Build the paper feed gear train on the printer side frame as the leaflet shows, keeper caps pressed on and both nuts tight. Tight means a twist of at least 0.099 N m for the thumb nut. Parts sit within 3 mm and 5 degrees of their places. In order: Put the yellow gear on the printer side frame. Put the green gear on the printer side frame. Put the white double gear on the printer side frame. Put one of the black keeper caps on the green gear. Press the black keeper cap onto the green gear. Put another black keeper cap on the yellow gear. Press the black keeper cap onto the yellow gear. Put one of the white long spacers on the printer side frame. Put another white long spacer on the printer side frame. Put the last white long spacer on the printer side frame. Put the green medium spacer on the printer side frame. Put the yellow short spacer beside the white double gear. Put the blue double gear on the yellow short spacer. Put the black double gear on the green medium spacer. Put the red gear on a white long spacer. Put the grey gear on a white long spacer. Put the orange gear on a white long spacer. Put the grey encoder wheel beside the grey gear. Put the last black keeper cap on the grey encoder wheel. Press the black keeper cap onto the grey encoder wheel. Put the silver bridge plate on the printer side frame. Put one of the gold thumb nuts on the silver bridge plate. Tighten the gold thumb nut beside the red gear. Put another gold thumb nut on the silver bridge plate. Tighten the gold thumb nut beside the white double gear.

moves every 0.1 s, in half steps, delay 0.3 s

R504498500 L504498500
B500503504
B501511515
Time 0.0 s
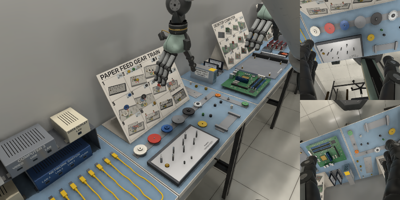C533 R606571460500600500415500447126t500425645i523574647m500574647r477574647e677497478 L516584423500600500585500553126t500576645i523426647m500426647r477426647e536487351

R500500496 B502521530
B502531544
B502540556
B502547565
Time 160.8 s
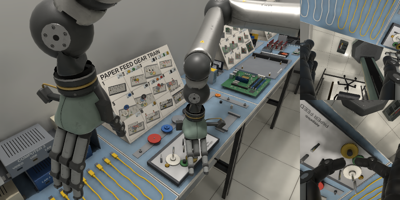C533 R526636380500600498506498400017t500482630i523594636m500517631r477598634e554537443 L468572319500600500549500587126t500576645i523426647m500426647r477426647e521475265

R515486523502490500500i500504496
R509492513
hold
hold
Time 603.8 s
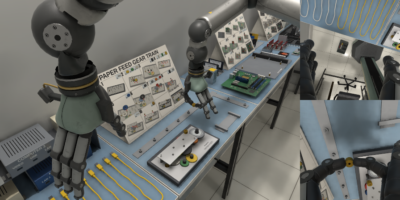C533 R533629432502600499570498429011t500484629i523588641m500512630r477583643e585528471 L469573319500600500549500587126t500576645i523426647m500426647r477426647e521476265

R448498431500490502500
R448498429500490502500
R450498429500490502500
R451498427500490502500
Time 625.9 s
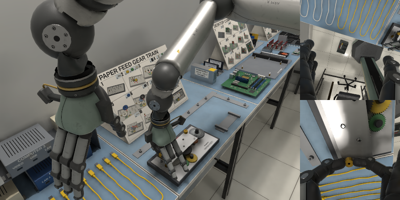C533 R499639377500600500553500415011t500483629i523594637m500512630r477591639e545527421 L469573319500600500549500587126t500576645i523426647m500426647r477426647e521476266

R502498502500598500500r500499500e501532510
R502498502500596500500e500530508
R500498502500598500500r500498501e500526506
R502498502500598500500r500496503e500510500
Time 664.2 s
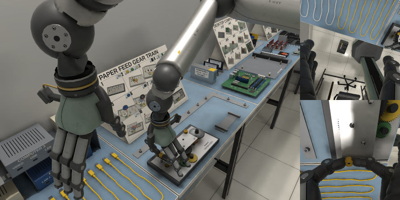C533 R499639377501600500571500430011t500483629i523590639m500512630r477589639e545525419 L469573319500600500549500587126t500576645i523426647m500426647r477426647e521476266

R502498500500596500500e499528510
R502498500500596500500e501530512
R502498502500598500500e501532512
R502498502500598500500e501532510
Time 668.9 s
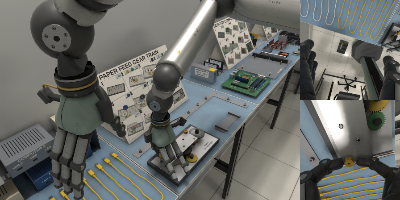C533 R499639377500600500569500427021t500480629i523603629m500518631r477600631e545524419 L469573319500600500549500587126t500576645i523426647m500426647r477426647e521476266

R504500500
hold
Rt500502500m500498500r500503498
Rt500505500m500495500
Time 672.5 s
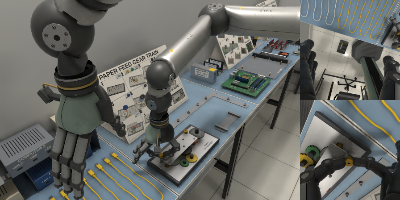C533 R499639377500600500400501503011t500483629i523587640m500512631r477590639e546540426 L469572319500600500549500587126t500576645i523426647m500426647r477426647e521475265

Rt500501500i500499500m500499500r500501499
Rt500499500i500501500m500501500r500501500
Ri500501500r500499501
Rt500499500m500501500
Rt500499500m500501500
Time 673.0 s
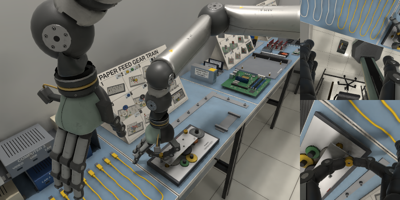C533 R499639377500600500400500503011t500483629i523586640m500512631r477591639e546540426 L469573319500600500549500587126t500576645i523426647m500426647r477426647e520475265

R504498500t500496500m500503500
Rt500495500m500504500
Ri500502499m500504500r500502499
Rt500499500i500508495m500503500r500507495
Rt500501500i500511492r500507495
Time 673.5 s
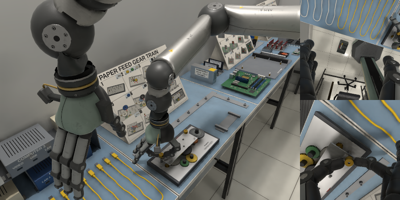C533 R499639377500600500400500503016t500481629i523588640m500515631r477590639e545540426 L469573319500600500549500587126t500576645i523426647m500426647r477426647e520475265

Ri500510492r500505496
R502498500500498500500t500502500i500507494r500505496
R502498502500480500500i500505496r500506495
R502498502500458502500i500503497r500506495
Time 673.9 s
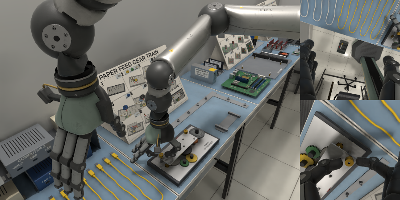C533 R499639377500600500400500503022t500479629i523597634m500518631r477596635e545540426 L469573319500600500549500587126t500576645i523426647m500426647r477426647e520475265

R502498500500434502500
R504500498500414500500e497476488
R504500498500404500500i500502498e497470484
R504498500500402500500i500502498e497470484
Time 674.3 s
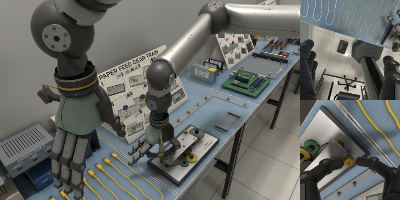C533 R498639377500600500404500474021t500480629i523601631m500518631r477602630e545537426 L469573319500600500549500587126t500576645i523426647m500426647r477426647e520475265

R504496500500404500500e497470484
R504498500500404500500e499472484
R504498500500402500500i500502498e499472484
R506498502500404500500i500505495e499472484
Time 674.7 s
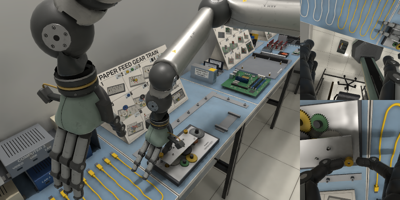C533 R499639376500600500438500422021t500480629i523598633m500518631r477602630e545532423 L469573319500600500549500587126t500576645i523426647m500426647r477426647e521475265

R504496502498404500500e499476484
R504500502498402500500e500492492
R504498502500404500500e500502498
R504500502500408502500e500500498
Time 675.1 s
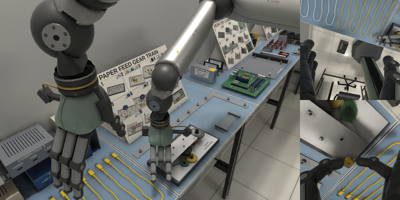C533 R499639376500600500505500400021t500480629i523597634m500518631r477602630e545526420 L469573319500600500549500587126t500576645i523426647m500426647r477426647e520474265

R504500502500424502500e500498496
R504498502500442500500e498506502
R502498500500470500500e498512504
hold
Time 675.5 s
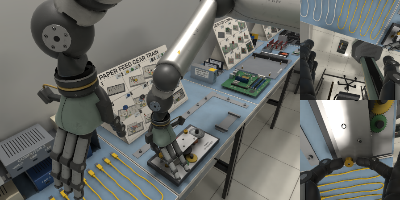C533 R499639377500600500572500431021t500480629i523598633m500518631r477602630e545524419 L469573319500600500549500587126t500576645i523426647m500426647r477426647e520475265

hold
R504496502500500500500
hold
Rt500502500m500498500
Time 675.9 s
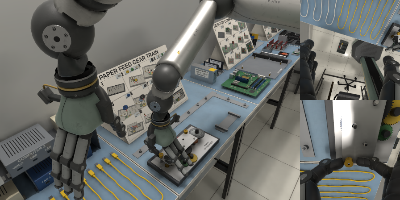C533 R499639377500600500581500441021t500480629i523598633m500518631r477602630e545525420 L469573319500600500549500587126t500576645i523426647m500426647r477426647e520475265

Rt500505500m500495500
Rm500495500
Rt500502500m500495500
Rt500499499m500494499
hold
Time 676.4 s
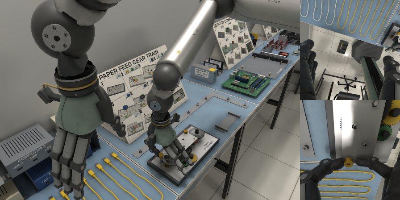C533 R500639377500600500581500441016t500482629i523598633m500516631r477602630e545525420 L469573319500600500549500587126t500576645i523426647m500426647r477426647e520475265

Rt500501498i500504496m500498498
Rt500503498i500501499m500497498r500497503
Ri500499501m500498498r500495505
Rt500504499i500498501m500497498r500493505
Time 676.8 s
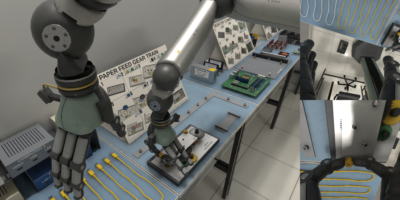C533 R500639377500600500581500441012t500482629i523598633m500512631r477602630e545525420 L469573319500600500549500587126t500576645i523426647m500426647r477426647e520475265

Ri500499501r500494504
Ri500499501
R502498500500504500500i500496503
R502498500500520500500i500498501m500496498r500503498
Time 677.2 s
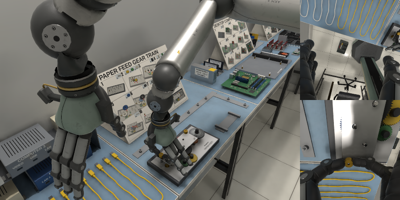C533 R500639377500600500581500441012t500482628i523596635m500512630r477597634e545525420 L468573319500600500549500587126t500576645i523426647m500426647r477426647e520475265

R504496500500538500500
R504496500500562500500i500499500
R502498500500582500500i500496502
R502498500500590500500i500495503
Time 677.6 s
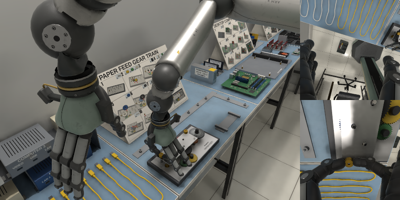C533 R500639377501600500575499433011t500483629i523592637m500512630r477591639e545526421 L469573319500600500549500587126t500576645i523426647m500426647r477426647e520475265

R502498500500592500500i500495503e500526508
R500498500500592500500e498524502
R500498500502592500500 Le494498504
R500500500500590500500
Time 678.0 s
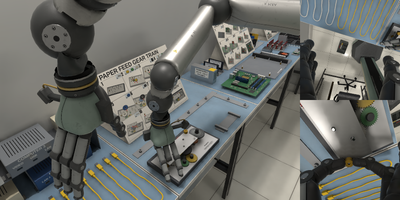C533 R499639376500600499532499405011t500483629i523590639m500512630r477594637e545531424 L469573319500600500549500587126t500576645i523426647m500426647r477426647e520475265

R502500502500588500500
R502498502500574500500e500512502
R502500502500554500500e500492492
R502498502500528500500e498488492
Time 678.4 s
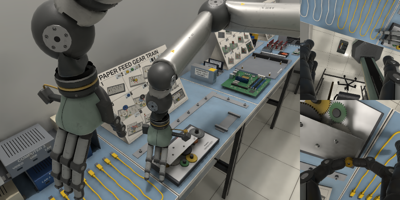C533 R499639376500600499457500410011t500483629i523587640m500512630r477594636e545539426 L469573319500600500549500587126t500576645i523426647m500426647r477426647e520475265

R502498500
hold
hold
Rt500502499m500497499
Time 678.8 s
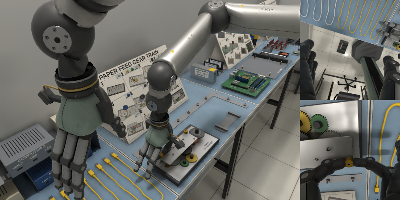C533 R499639376501600500430500428011t500483629i523587640m500512630r477594636e545537425 L469573319500600500549500587126t500576645i523426647m500426647r477426647e520475265

Rt500501500m500499500
Rt500499500m500501500
hold
Rt500499500m500501500
Rt500499500m500501500
Rt500497500m500503500
Rt500495500m500504500
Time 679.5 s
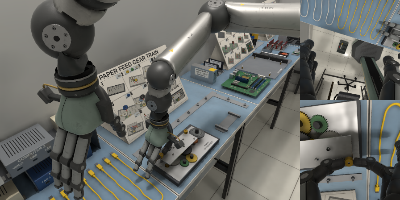C533 R499639376501600499430500428014t500482629i523587640m500513630r477594636e545537425 L469573319500600500549500587126t500576645i523426647m500426647r477426647e520474265

Rm500503500
Rt500499500i500506496m500503500r500503498
R504498502500498500500t500501500i500510493r500506495
R504498502500484502500t500502500i500511492m500502500r500505496
R502498502500466502500i500509494r500507494
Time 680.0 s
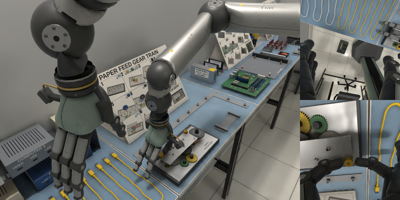C533 R499639376501600499430500428021t500478629i523587640m500516630r477594636e545537425 L469573319500600500549500587126t500576645i523426647m500426647r477426647e520474265

R504498500500446500500i500506496r500504497
R504498500500432500500i500505496r500504496
R504496500500426500500
R504498500500426500500e497474486
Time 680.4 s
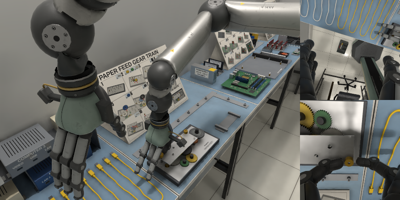C533 R499639376500600499449500414021t500479629i523600632m500518630r477600632e545535425 L469573319500600500549500587126t500576645i523426647m500426647r477426647e520474265

R502498502500440502500e497476484
R504498502500456500500
R504498502500476500500
hold
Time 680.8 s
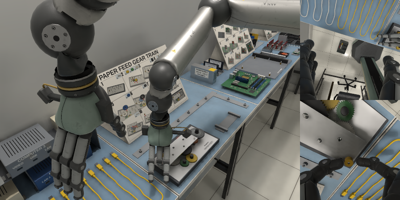C533 R499639376500600500494500400021t500480629i523602629m500518630r477602629e545532423 L469573319500600500549500587126t500576645i523426647m500426647r477426647e520474265

hold
R502500502t500502500m500499500
R502502500t500505500m500495500
R504502500
Rt500504500m500495500
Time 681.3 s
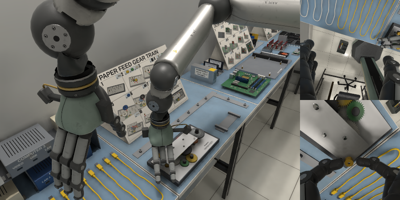C533 R499639376500600500509500400021t500480629i523602629m500518630r477602629e545529422 L469573319500600500549500587126t500576645i523426647m500426647r477426647e520474265

Rt500498500m500495500
Rt500498500m500495500
Rt500501499m500497499
Rt500508496i500496504m500490494r500497503
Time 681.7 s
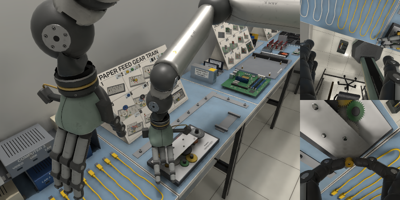C533 R499640377500600500509500400013t500483629i523602629m500514630r477602629e545530422 L469573319500600500549500587126t500576645i523426647m500426647r477426647e520474265

Rt500513492i500494505m500484488r500494505
Rt500514492i500494505m500482487r500494505
R502498502t500514493i500494505m500481488r500494505
Ri500494505r500494505
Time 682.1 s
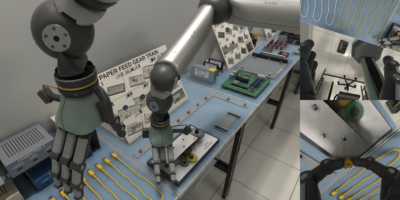C533 R499640376500600500509500400010t500483629i523601630m500511630r477601630e545530422 L469573319500600500549500587126t500576645i523426647m500426647r477426647e520474265

Ri500493505r500493505
Rr500493505
Rr500493504
Ri500495503r500493504
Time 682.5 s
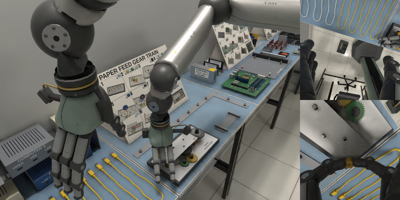C533 R499640377500600500509500400008t500485628i523595635m500511629r477595635e545530422 L469573319500600500549500587126t500576645i523426647m500426647r477426647e520474265

Ri500494503r500494503
Rr500494503
Ri500496502r500495503
Ri500495502r500495502
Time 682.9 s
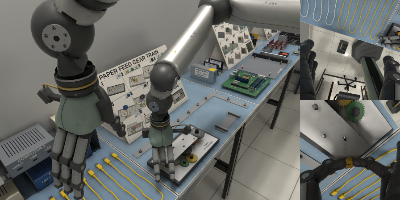C533 R499640377500600500509500400008t500485628i523589640m500511630r477587641e545530422 L469573319500600500549500587126t500576645i523426647m500426647r477426647e520474265

hold
Ri500495502
hold
hold
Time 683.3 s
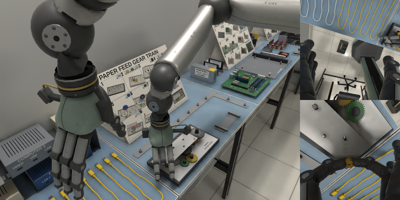C533 R499640377500600500509500400008t500485628i523579644m500511630r477578645e545530422 L469573319500600500549500587126t500576645i523426647m500426647r477426647e520474265

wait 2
R502498500500502500500
R502498500500506500500
R502498500500508500500
R502498500500508500500
R502498500500508502500
